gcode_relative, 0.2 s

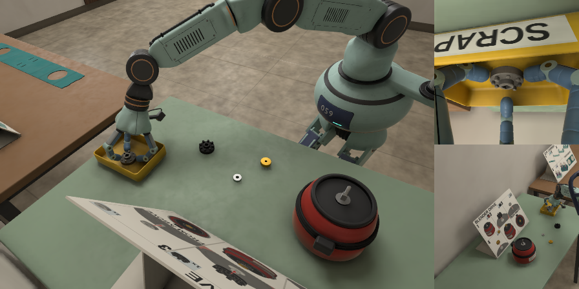R 756 -142 14, 45 10 -89, 20 96 20, 47, tips 0 -32 132, 27 16 133, -27 16 133. Camera 804 402 537, -37 -60 -71, -83 56 -4

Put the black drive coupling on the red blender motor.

G91 G1 X0.0 Y0.0 Z3.0 A0.0 B0.0 C0.0 S47.0
